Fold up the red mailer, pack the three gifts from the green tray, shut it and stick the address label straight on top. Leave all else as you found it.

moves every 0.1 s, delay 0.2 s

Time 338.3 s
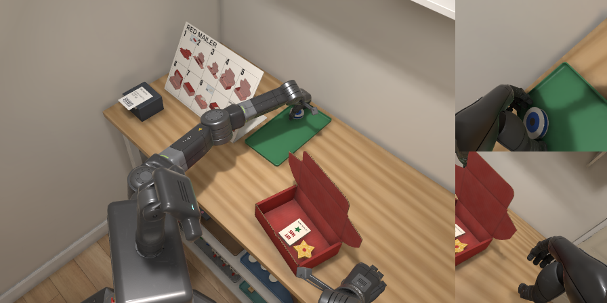C551 R583748353516597516568477570044t515517624i521577625m504576625r488577621l473579610e543757270 L574801552488598513434502425072t515497625i521410625m504410626r487409621l473409608e495752487

L498499498t501496500i500505500m500505500l499504500
Lt501496500i500505500m500505500r500505500l499500499
Lt501496500i500505500m500505500r500505500l499498499
Lt501495500i500505500m500505500r500505500l499497498
Lt500495500i500505500m500506500r500505500l499496498
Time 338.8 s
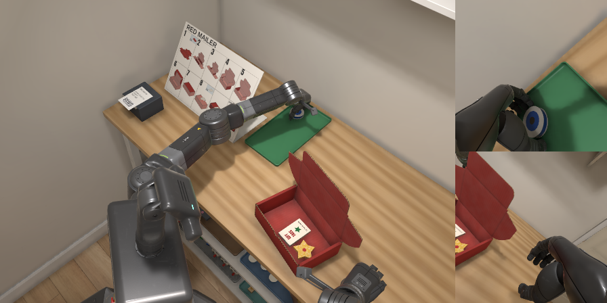C551 R583748354516597516568477570044t515517624i521577625m504576625r488577621l473579610e543756270 L574801552488598513434502425062t515494624i521417625m504417626r487417621l473418611e494752488

Lt500495500i500505500m500506500r500505500l499496498
Lt500495500i500505500m500506500r500505500l499492498
Lt501499500i500505500m500506500r500505500
L499498500t501496500i500501500m500501499r500505500
Lt501489500i500503500m500502499
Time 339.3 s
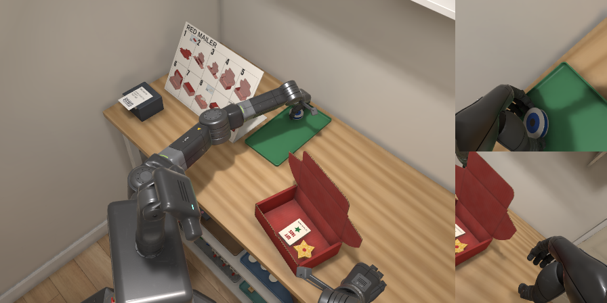C551 R583748354516597516568477570044t515517624i521577625m504576625r488577621l473579610e543756270 L574801552488598513434502425052t514491624i521424626m504425626r487425621l473412610e494752488

L499495499t501481499i500506499m500503499
L499492499t501480498i500508499m500505499
L498488498t501481497i500511498m500507498r500502500
L497485497m500508498
L494485491t500482498
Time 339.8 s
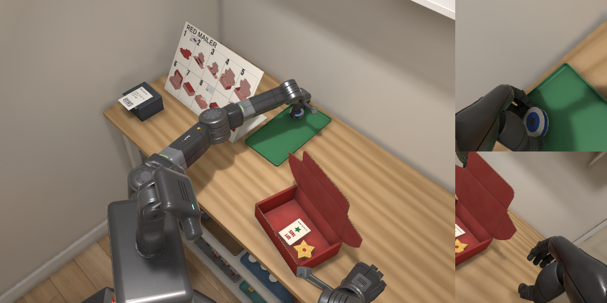C551 R583748354516597516568477570044t515517624i521577625m504576625r488577621l473579610e543756270 L574798552489598514434503425050t515488625i521423626m504423626r487429621l472410609e493751489

L491488483500501500500
L487489474
L484488468499502500500
L482487464499502500500
L481487464499502500500
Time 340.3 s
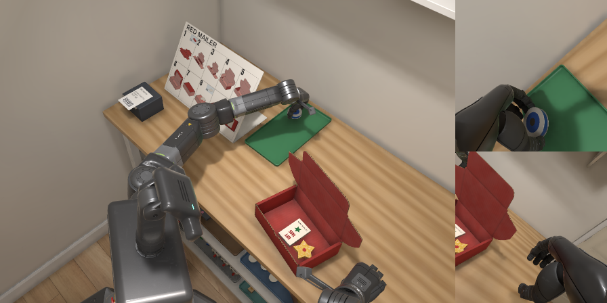C551 R583748354516597516568477570044t515517624i521577625m504576625r488577621l473579610e543756270 L570793544489598514433503426050t515489624i521424626m504424626r487431621l472410609e485751494

L480489464499503500500
L478491465499505501500
L477492464499506501500
L477492464499506500500e474494507
L477492465500506500500
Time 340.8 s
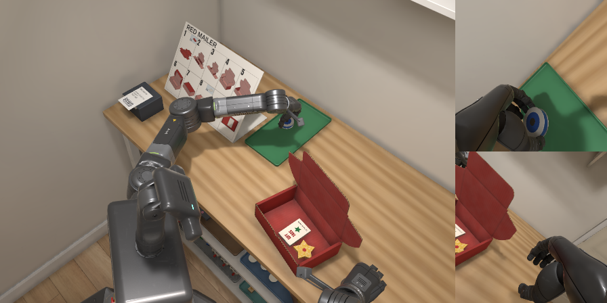C551 R583748354516597516568477570044t515517624i521577625m504576625r488577621l473579610e543756270 L558787524490598515428503431050t515488624i521424626m504424626r487431621l472410609e466751501

L478492466500507501500
L477492465499507501500
L477492466499506500500
L477492466499506500500
L478492466499506501500
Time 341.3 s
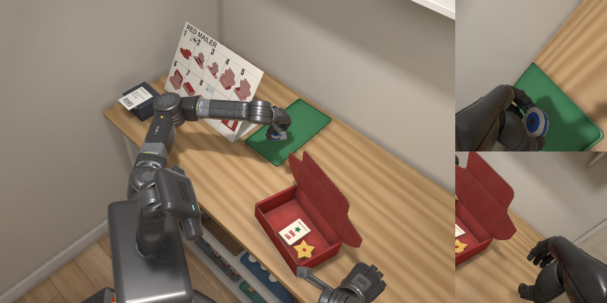C551 R583748354516597516568477570044t515517624i521577625m504576625r488577621l473579610e544757270 L548784509492598516421503439050t515488624i521424626m504424626r487431621l472410609e456749503

L478492466499506501500
L479492466500506500500
L482492464500508500500
L488493462499509501500
L492493460499510501500
